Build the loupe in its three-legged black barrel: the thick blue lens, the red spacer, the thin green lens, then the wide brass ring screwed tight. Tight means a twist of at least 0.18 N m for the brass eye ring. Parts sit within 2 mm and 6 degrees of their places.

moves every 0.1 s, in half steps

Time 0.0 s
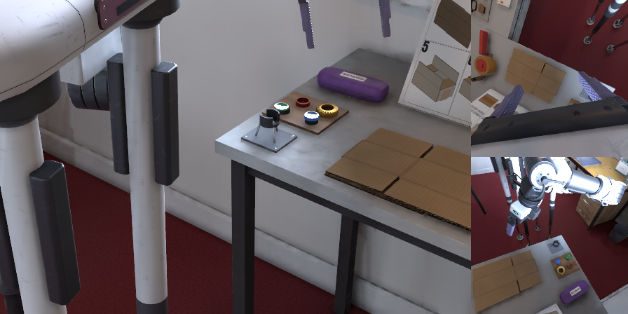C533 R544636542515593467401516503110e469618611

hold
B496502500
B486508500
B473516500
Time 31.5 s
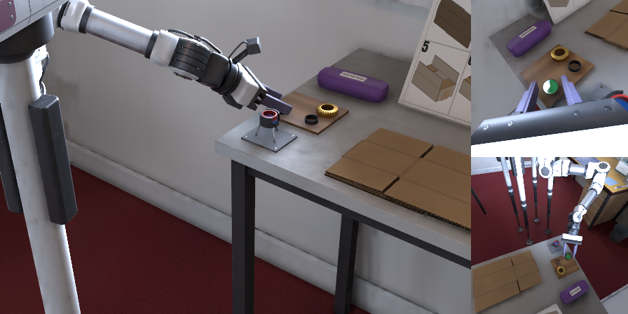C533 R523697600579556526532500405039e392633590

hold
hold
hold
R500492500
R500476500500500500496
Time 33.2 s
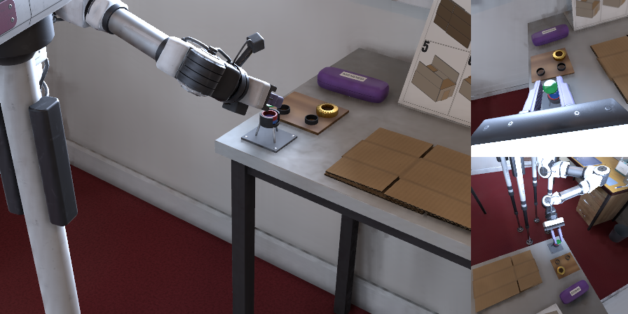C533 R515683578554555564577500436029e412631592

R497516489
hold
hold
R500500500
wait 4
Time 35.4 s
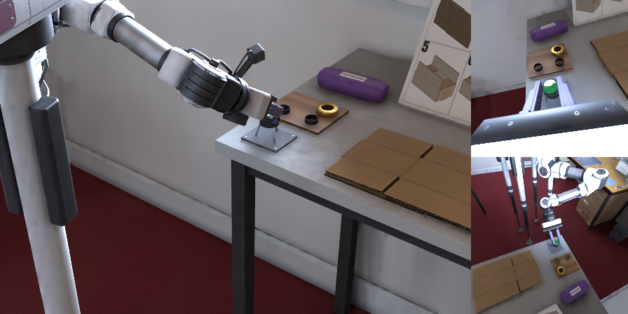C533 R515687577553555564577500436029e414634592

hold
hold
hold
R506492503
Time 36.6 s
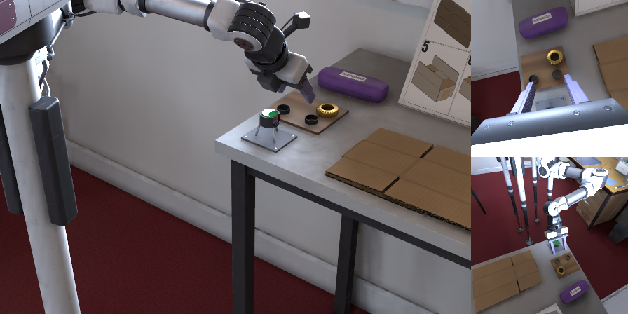C533 R529684587537581545577500437058e423630591

R536504527469500526500
R536504527468500524500
R537506528469500523500
R538508529470500524500
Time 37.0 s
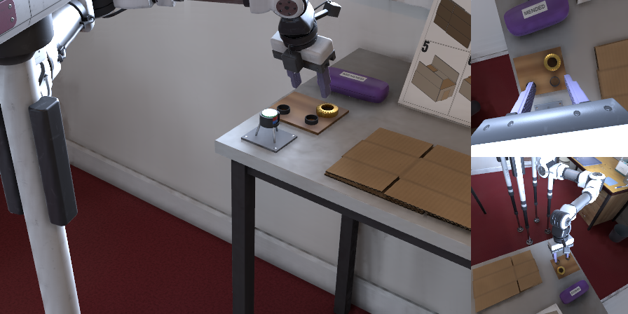C533 R535684592523593528577500437058e435632589

R538512529470500524500
R534522525470500524500
R528538522473500521500
R519546515480500517500
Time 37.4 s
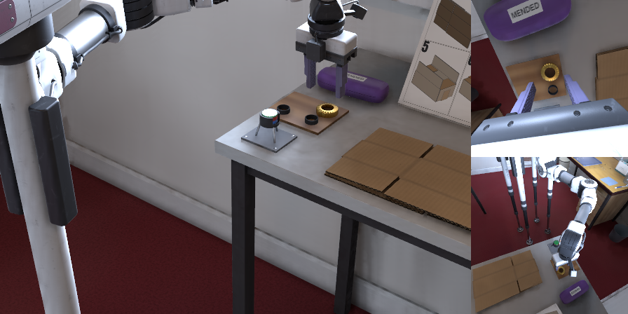C533 R544689597504600504577499436058e452636583

R509544508
R500528503499500501500
R500512500
hold
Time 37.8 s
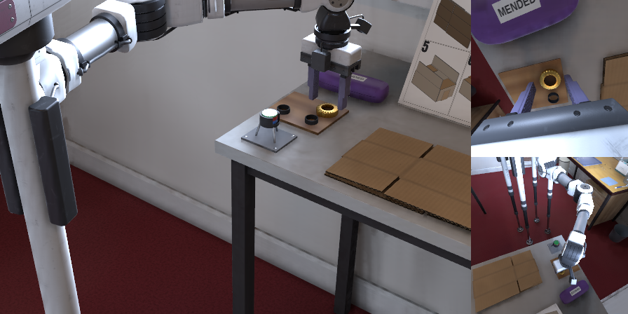C533 R544695598500600500577500436058e456639581

hold
hold
R499500501
hold
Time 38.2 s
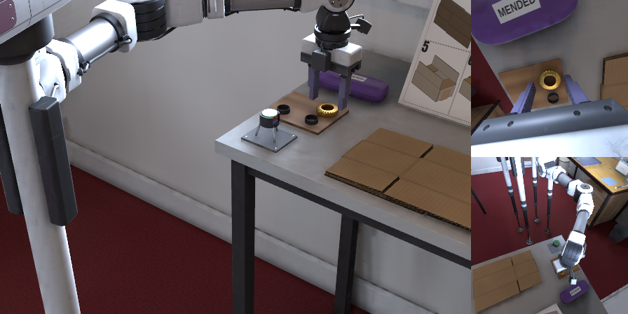C533 R545695598501600500577500436058e456639581

hold
hold
R500508500
R499516499
R499520499
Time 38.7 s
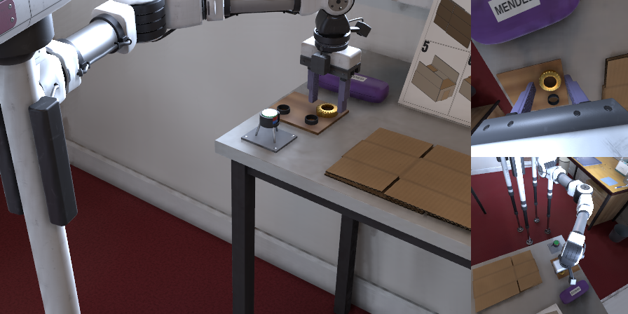C533 R544697598501600500577500436058e456640581

R499518499
R499516499
R499514499
hold
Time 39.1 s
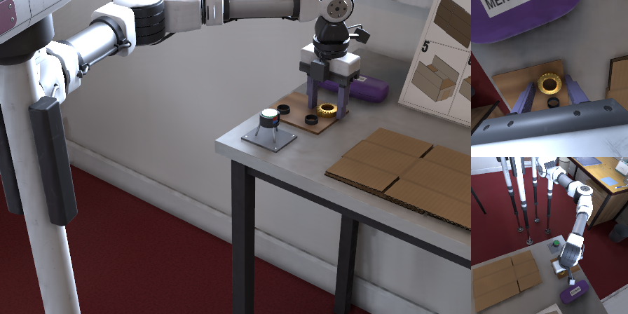C533 R544700598501600500577500436058e455641582

hold
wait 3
R500500500500500500478
hold
hold
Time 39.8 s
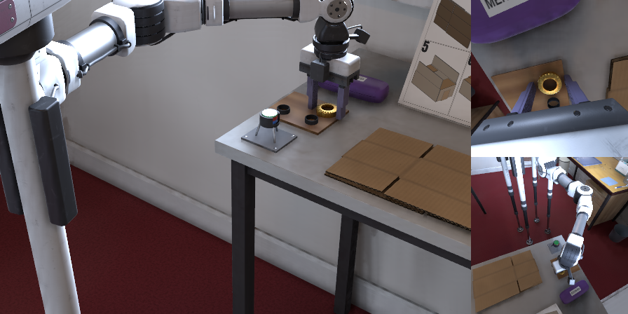C533 R544700598501600500577500436057e455642582

hold
hold
hold
R500490500
R500474500
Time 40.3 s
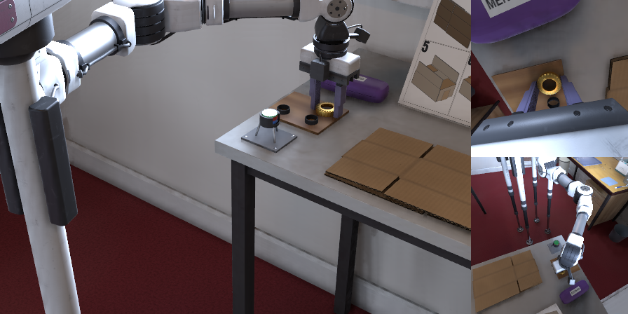C533 R544699598501600500577500436044e455641582

R500452500500498500500
R499434499501494499500
R483428486504486496500
R457438466506478491500
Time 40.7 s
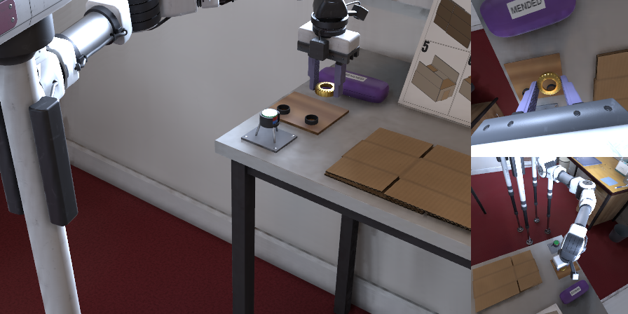C533 R542686596503600503581499442044e453635583

R435458450507472490500
R420478441507470490500
R417494436508470491500
R419502437507472493500
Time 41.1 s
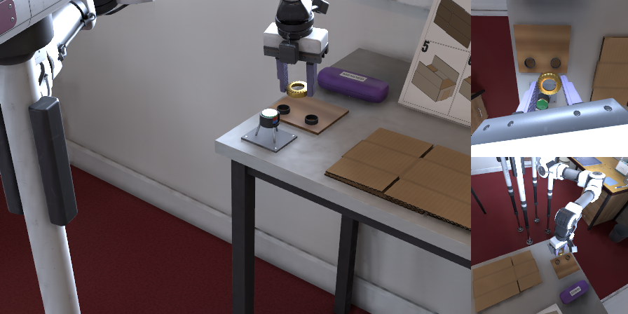C533 R526682584509599510591496460044e434630589

R427504443506480494500
R439506454501490496500
R454510466499496499500
R473516479
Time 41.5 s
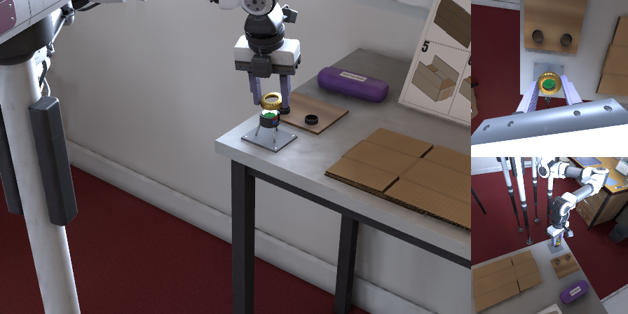C533 R515684576511599512594494466044e422629591

R487516490
R496510496
hold
hold
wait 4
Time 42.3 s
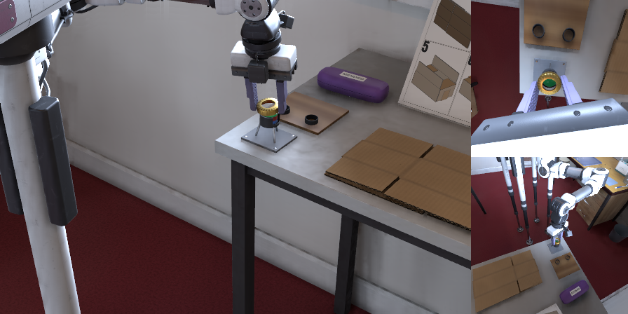C533 R514685575511599512594494466044e420630591

R500506500
R500512500
R500514500
R500510500
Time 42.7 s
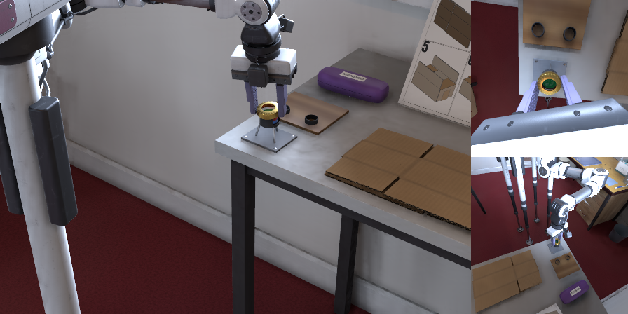C533 R514688575511599512594494466044e421630591

R503506503
R506502506
R506502506494500506500
R503502503487500510500
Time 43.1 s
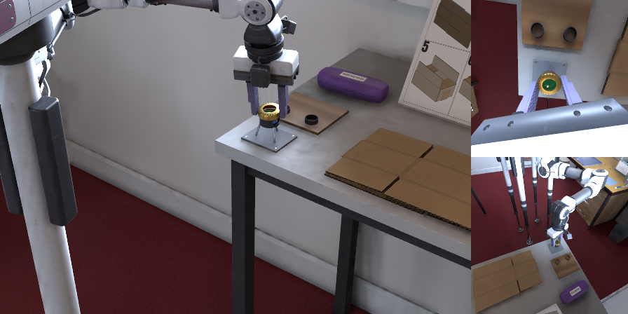C533 R514688575508599509594496466044e422631591

R501502501486500511500
R501504501487500510500
R501504501490500507500
R500504500
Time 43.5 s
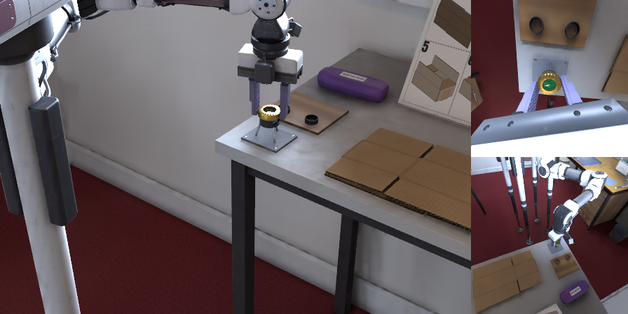C533 R514689575501600500594499467044e425633591

R501504501499500501500
hold
hold
R501504501500544500500
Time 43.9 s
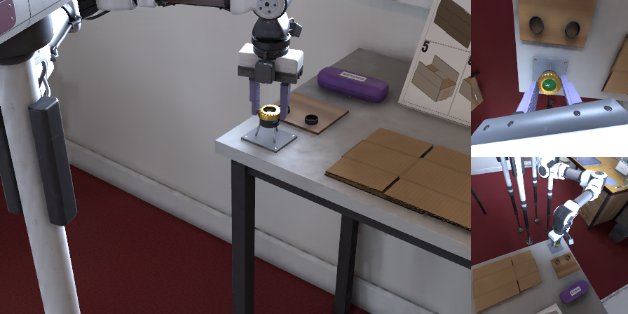C533 R514689575501600500594499465044e425633591

R501504501500588500500e501516501
R501504501500610500500
R501504501500612500500
R501504501500614500500
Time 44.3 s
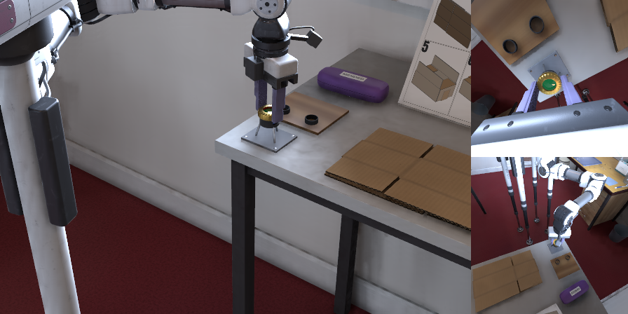C533 R514689575500600500543499410044e425635591

R501504501500614500500
R501502501500614500500
R501502501500614500500
R503502500500614500500
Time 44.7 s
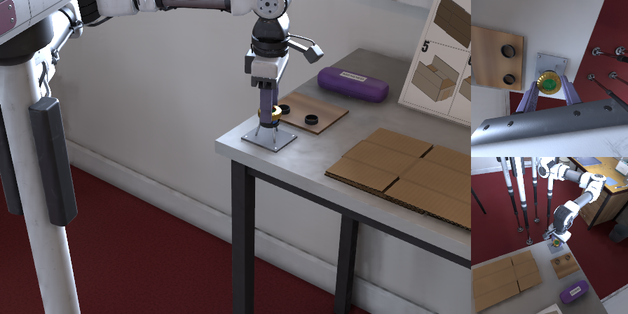C533 R514689576500600499465499406044e426636591

R503502500499614499500
R503502500499614499500e499516501
R503502500499614499500
R503500500500614500500
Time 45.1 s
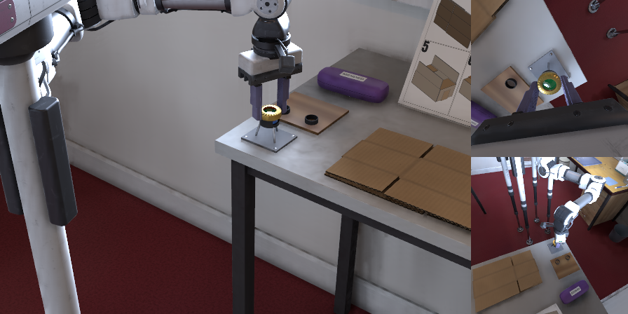C533 R514689576500600499413499451044e426638591

R503500500500614500500
R501500499500614500500
R501500499500614500500
R501500499500614500500
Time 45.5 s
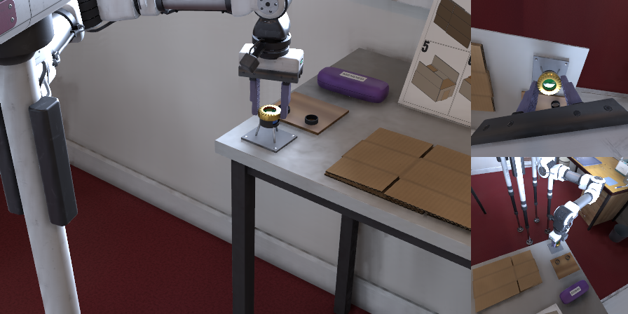C533 R514689576499600500407499538044e426639591

R501500499500614500500
R501500499500614500500e503510500
R501498499500612500500
R501498499500612500500
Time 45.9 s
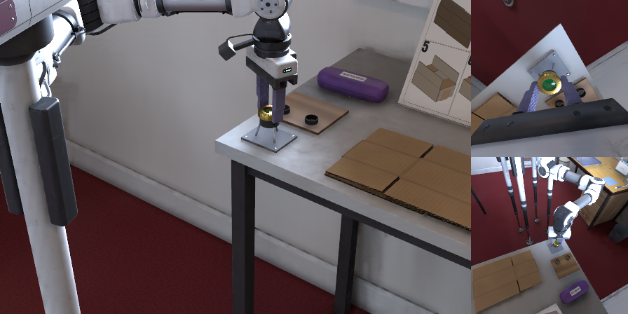C533 R515689576499600500454499589044e426640591

R501498499500606500500
R501498499500568500500
R501498499500526500500
hold
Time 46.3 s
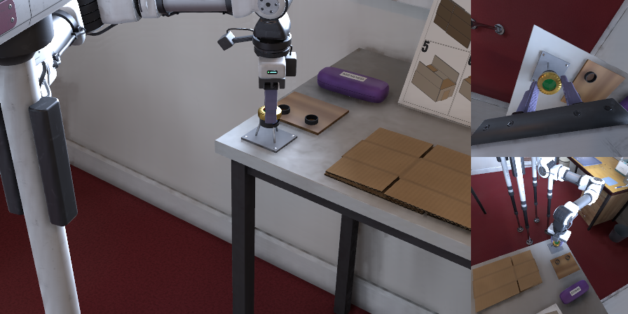C533 R515689576499600501503499600044e426641591

hold
R500498500500500500514
R500498500500500500509
hold
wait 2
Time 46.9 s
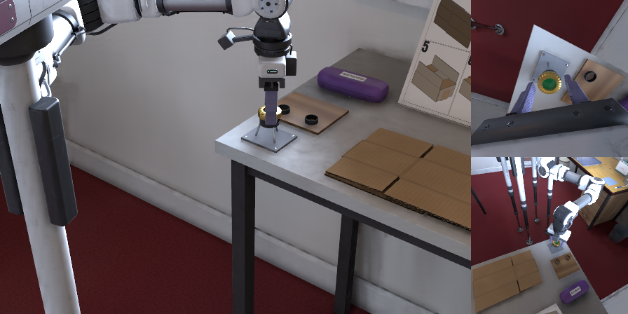C533 R515689576499600501503499600054e426640591

hold
R500502500500492500500
R500500500500456500500
R500500500500416500500e500500500
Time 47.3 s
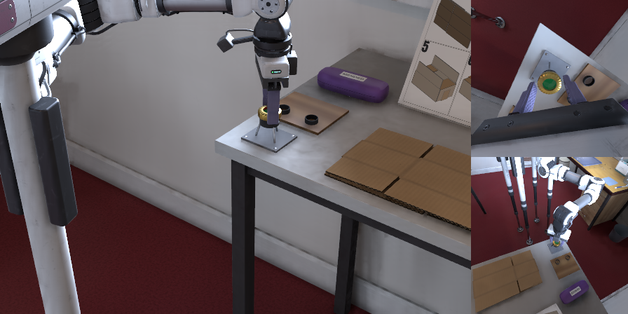C533 R515689576499600501483499598053e426640591

R500500500500394500500
R500500500500390500500
R500500500500388500500
R500500500500388500500e500500500
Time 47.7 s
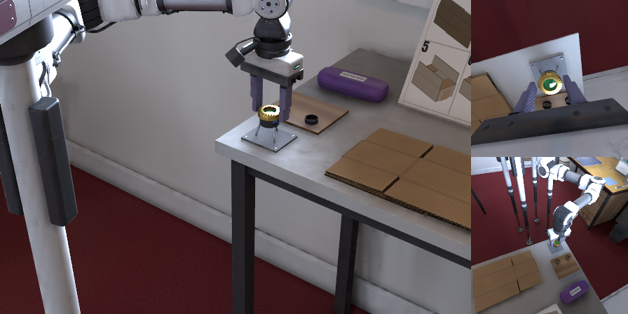C533 R515689576499600500424499565053e426639591

R500500500500388500500
R500500500500388500500
R500500500500388500500
R500498500500388500500
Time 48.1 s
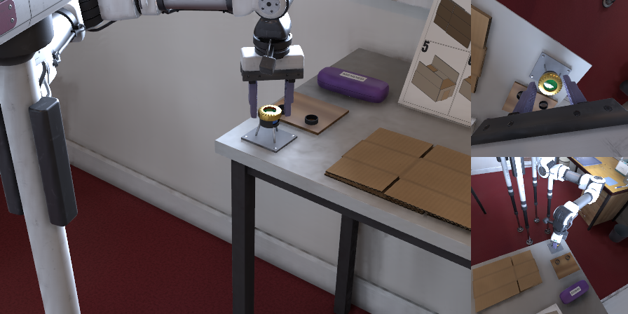C533 R515689576499600499402499481053e426639591

R499498501500390500500
R499500501500390500500e493500501
R500502500500388500500
R501502499500388500500
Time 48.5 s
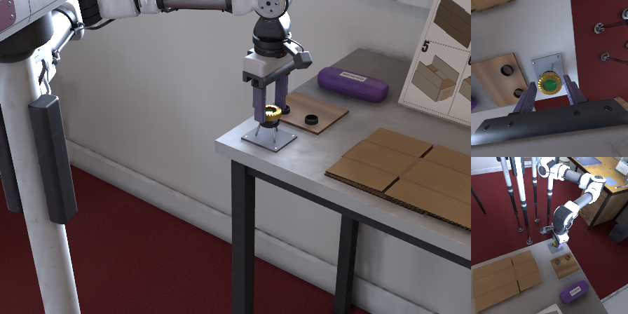C533 R514689576500600499444499417053e426638591

R500500500501388499500
R499498499501388499500
R499500499500388500500
R500500500500390500500
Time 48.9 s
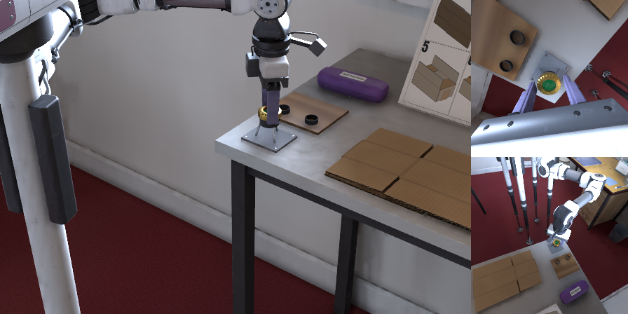C533 R514689575500600500520500402053e426635591

R501500501500390500500
R500498500500388500500e497498500
R500500500500388500500
R500500500500388500500
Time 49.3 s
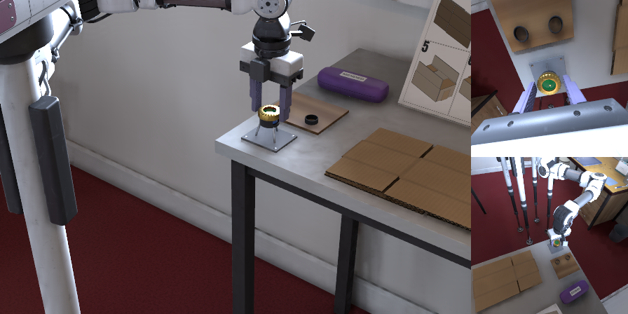C533 R515689575501600500584500446053e426634591

R500500500500388500500
R497500500500388500500
R499500501500390500500
R500498500500396500500
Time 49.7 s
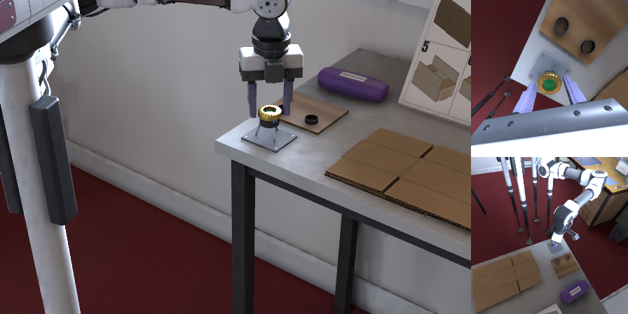C533 R515689576500600501598499521053e425631591

R500500500500432500500
hold
R500500500500496500500
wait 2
R500500500500500500484
hold
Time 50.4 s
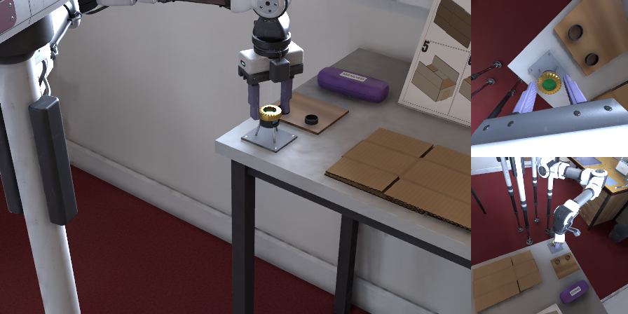C533 R515688576500600501591499541053e425630591

hold
hold
hold
hold
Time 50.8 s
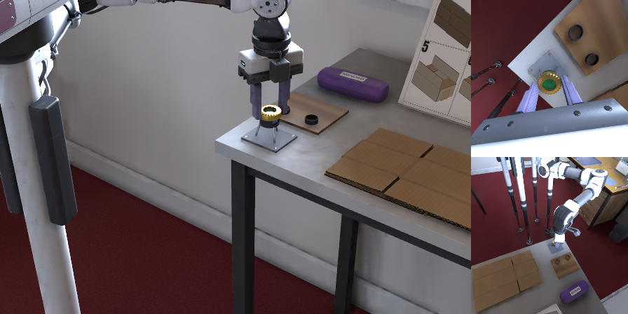C533 R515688576500600501591500541044e425630591

R500500500500508500500
R500500500500544500500
R500500500500584500490
R500500500500608500500e497518503
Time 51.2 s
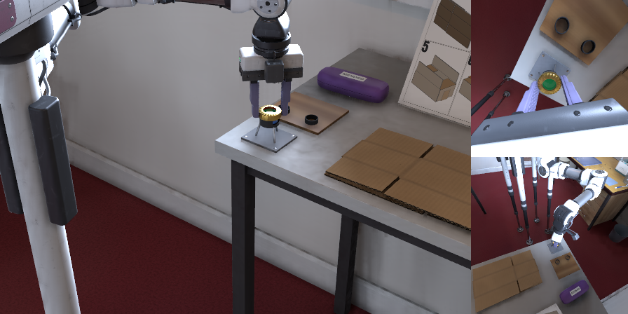C533 R515689575500600501600500503044e425631591

R500500500500612500500
R500500500500612500500
R501500501500612500500
R501500501500612500500
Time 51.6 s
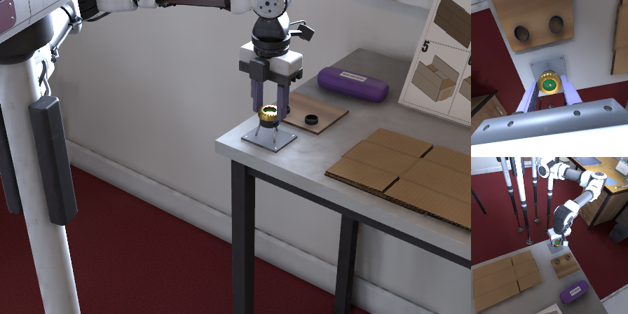C533 R514689575501600500572500430044e425634591

R501500501500610500500
R501500501500610500500
R501500501500612500500e501518501
R503500500500612500500
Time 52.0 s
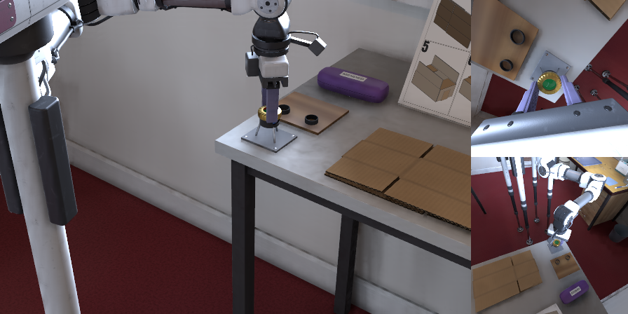C533 R514689576500600500501500400044e426636591

R501500499500612500500
R503500500499612499500
R503500500499612499500
R503500500499612499500
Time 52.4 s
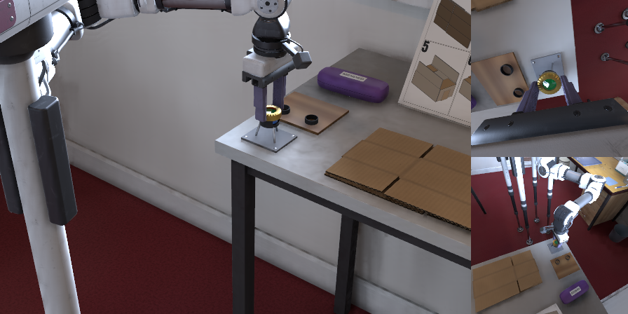C533 R514689576500600499429499429044e426637591

R503500500500612500500
R503500500500612500500
R501500499500612500500
R501502499500612500500
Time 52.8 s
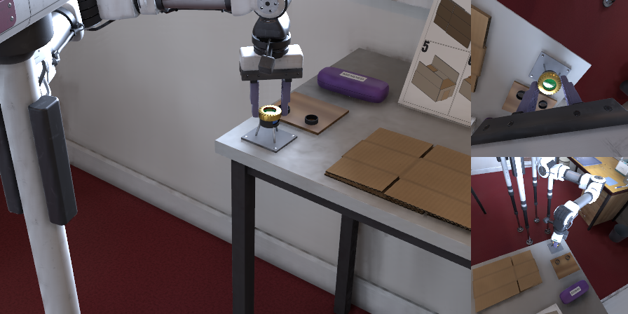C533 R514689576499600500400499501044e426638591

R501502499500612500500e503512500
R501502499500610500500
R501502499500610500500
R501502499500612500500
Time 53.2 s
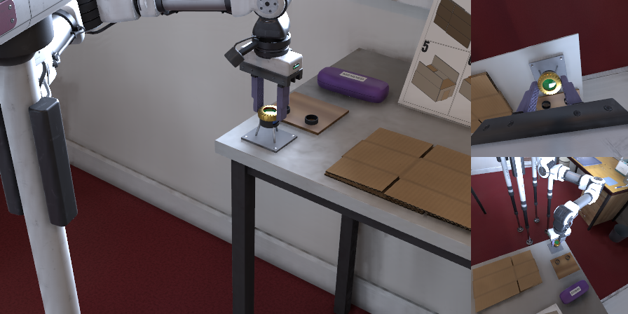C533 R515689576499600500430499572044e426640591

R500502500500612500500
R500502500500612500500
R500502500500604500500
R500502500500568500500
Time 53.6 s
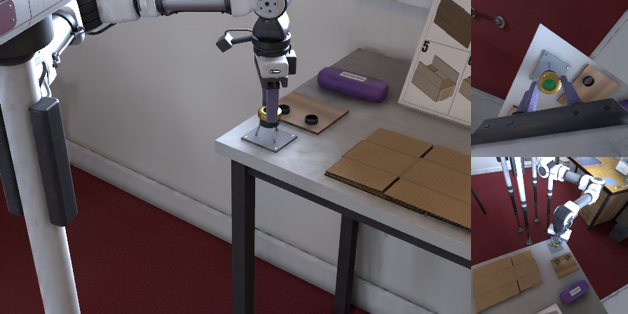C533 R515689576500600501491499600044e426640591

R500502500500528500500
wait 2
R500502500500500500514
R500502500500500500509
hold
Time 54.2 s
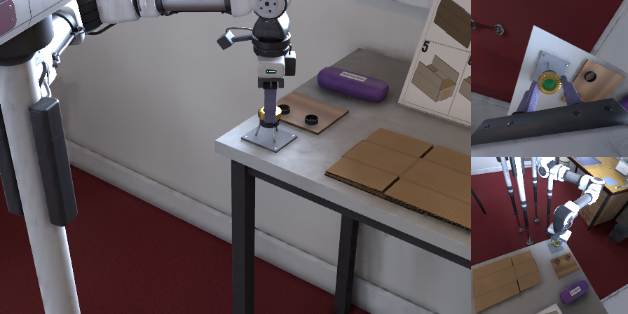C533 R515689576500600501503499600044e426640591

hold
hold
hold
R500500500500492500500
